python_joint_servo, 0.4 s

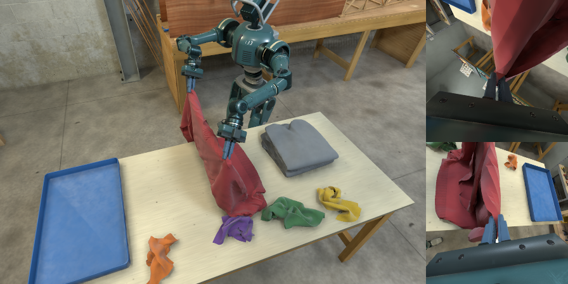R joints 86 12 -73 87 -115 68 -13, 553 98 1177, 47 48 -74, 88 -15 45, 6. L joints 103 49 -110 48 -113 47 -95, 697 580 1174, 64 46 -61, -77 43 -48, 6. Torso joints 490. Base. Camera 1155 1104 1938, -43 -57 -70, -80 60 0
right.servo_j([1.506, 0.211, -1.276, 1.524, -1.999, 1.194, -0.232])
right.gripper.move(0.006)
left.servo_j([1.793, 0.853, -1.912, 0.831, -1.969, 0.822, -1.660])
left.gripper.move(0.006)
torso.move(0.490)
base.move(0.000, 0.000, 0.000)

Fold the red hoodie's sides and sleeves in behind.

right.servo_j([1.508, 0.213, -1.277, 1.526, -1.998, 1.199, -0.232])
right.gripper.move(0.007)
left.servo_j([1.795, 0.856, -1.914, 0.836, -1.976, 0.822, -1.654])
left.gripper.move(0.005)
